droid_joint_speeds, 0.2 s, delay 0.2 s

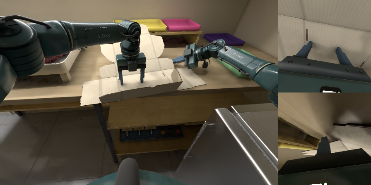R joints 80 38 -79 48 -52 49 -102, 712 -241 23, 54 65 -53, -80 20 -56, 0. L joints 104 0 -110 54 -67 82 -123, 558 -5 15, 1 0 -100, 11 -99 0, 80. Torso joints 259. Base. Head -4 42. Camera 111 -6 344, 74 -5 -67, -7 -100 0

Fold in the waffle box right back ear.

[0.08, 0.21, -0.11, 0.46, -0.13, -0.16, 0.30, 1.00, 0.00, 0.00, 0.00, 0.00, 0.00, 0.00, 0.00, 0.18, 0.000, 0.000, 0.000, 0.00, 0.00, 0.00]
